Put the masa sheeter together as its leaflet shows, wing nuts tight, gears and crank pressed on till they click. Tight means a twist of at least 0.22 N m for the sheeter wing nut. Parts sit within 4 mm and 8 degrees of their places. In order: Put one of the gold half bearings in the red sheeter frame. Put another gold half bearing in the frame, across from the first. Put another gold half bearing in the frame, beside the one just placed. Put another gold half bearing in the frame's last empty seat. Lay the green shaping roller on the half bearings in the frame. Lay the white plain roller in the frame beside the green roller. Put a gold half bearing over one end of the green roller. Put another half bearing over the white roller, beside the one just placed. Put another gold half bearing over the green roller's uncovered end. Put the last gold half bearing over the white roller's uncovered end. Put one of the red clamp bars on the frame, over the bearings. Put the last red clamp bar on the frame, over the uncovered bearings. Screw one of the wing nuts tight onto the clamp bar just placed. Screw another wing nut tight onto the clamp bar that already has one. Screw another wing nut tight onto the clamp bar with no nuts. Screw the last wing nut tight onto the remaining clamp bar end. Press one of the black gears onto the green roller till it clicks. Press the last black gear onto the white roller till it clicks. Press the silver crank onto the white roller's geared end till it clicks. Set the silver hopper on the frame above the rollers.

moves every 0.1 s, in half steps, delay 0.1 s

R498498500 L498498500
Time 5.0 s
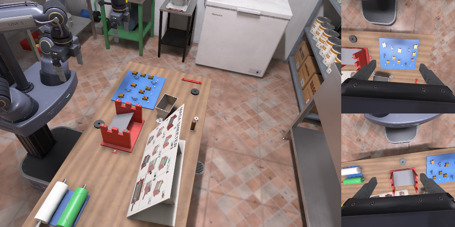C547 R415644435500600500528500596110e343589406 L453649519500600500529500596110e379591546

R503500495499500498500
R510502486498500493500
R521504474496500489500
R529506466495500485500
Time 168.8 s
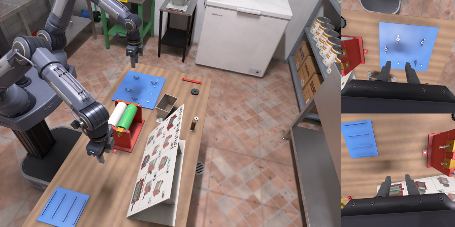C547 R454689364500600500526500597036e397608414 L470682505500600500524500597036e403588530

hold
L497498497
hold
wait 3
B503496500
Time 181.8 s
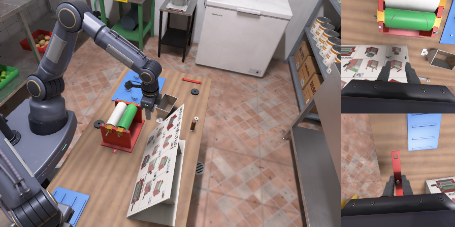C547 R438689295501600500524500597017e392584339 L495682415500600500524500597036e429588441

B497526500
B496534500
B494542500
B494549500
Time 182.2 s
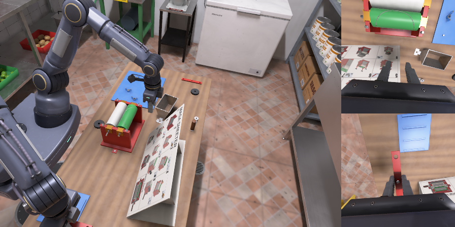C547 R441689309501600500524500597017e395584353 L497682429500600500524500597036e431588455

B493556500
B493560500
B492564499
B492568499
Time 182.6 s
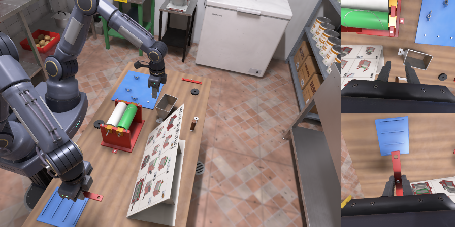C547 R445689335501600500524500597017e399584379 L502682455500600500524500597036e435588480

B491571500
R499496504 B491569501
B491568500
B492568499
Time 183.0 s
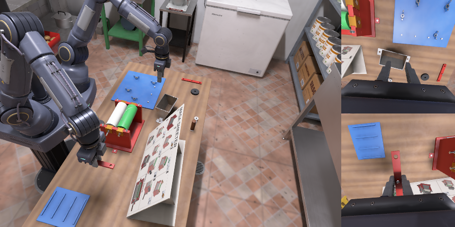C547 R450689365501600500524500597017e404584409 L507682485500600500524500597036e440588510

B492564500
B493561500
B493555500
B494548500
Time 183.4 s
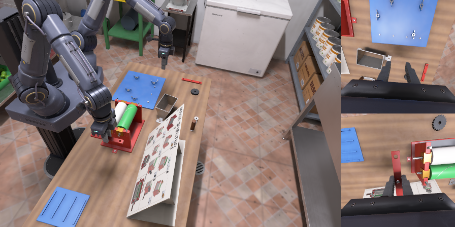C547 R454689391501600500524500597017e408584435 L511682511500600500524500597036e445588536

B495542500
B496533500
B497526500
B498517500
